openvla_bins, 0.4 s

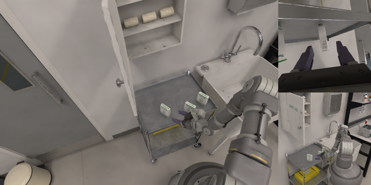R 248 154 984, -60 -16 79, -67 63 -38, 60. Camera 997, -12 -60 -79

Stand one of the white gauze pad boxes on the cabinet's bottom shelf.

104 113 159 128 129 130 163
